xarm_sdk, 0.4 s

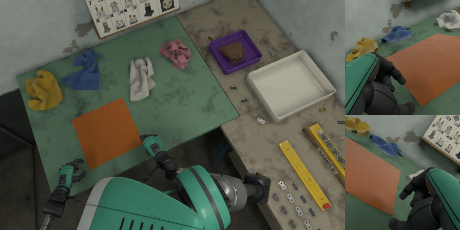R 378 -135 857, 50 14 -86, 86 3 51, 23, tips 15 20 124, 15 72 126, 6 43 75, -10 40 66, -22 39 60. L 397 154 859, 27 -48 -84, -90 19 -39, 20, tips 15 -23 124, 16 -71 125, 7 -43 74, -10 -40 66, -21 -39 59. Base. Camera -5 -93 2042, 35 -17 -92, -45 -89 0
right.set_servo_cartesian([378.0, -134.9, 857.3, 149.5, -6.0, 95.5])
right.set_gripper_position(201)
right.move_thumb(14.9, 19.7, 124.3)
right.move_index(15.3, 71.6, 125.5)
right.move_middle(6.5, 43.3, 74.7)
right.move_ring(-10.1, 39.7, 66.3)
right.move_little(-21.6, 39.4, 59.7)
left.set_servo_cartesian([397.5, 154.3, 858.9, -155.0, -22.3, -111.6])
left.set_gripper_position(173)
left.move_thumb(15.0, -22.6, 124.2)
left.move_index(15.5, -71.0, 125.2)
left.move_middle(6.5, -43.3, 74.2)
left.move_ring(-9.7, -40.2, 66.2)
left.move_little(-21.4, -38.7, 59.2)
base.move(0.0, 0.0, 0.0)

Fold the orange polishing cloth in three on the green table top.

right.set_servo_cartesian([384.9, -134.2, 870.4, 163.3, -3.7, 92.5])
right.set_gripper_position(235)
right.move_thumb(14.9, 17.7, 124.3)
right.move_index(15.3, 75.8, 125.6)
right.move_middle(6.4, 43.2, 74.7)
right.move_ring(-9.9, 39.7, 65.7)
right.move_little(-21.4, 39.4, 59.8)
left.set_servo_cartesian([400.4, 150.6, 871.6, -167.7, -13.4, -100.6])
left.set_gripper_position(232)
left.move_thumb(14.9, -17.8, 124.2)
left.move_index(14.9, -75.0, 125.2)
left.move_middle(6.5, -43.6, 73.8)
left.move_ring(-9.8, -40.2, 65.7)
left.move_little(-21.2, -38.7, 59.3)
